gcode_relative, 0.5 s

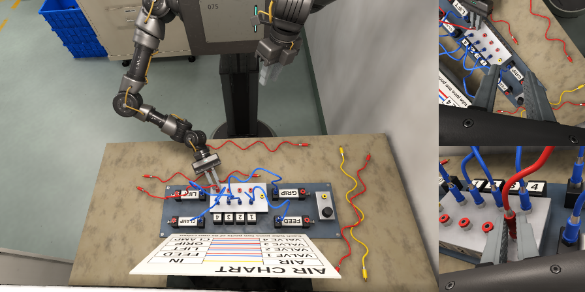R 590 -83 86, 83 41 -38, 45 -90 0, 12. L 420 107 498, 11 -21 -97, -58 78 -23, 30. Base. Camera 948 51 1048, -49 -12 -87, -5 99 -11

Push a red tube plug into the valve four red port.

T1 G91 G1 X-0.4 Y-0.1 Z-10.6 A0.0 B0.0 C0.0 S0.0
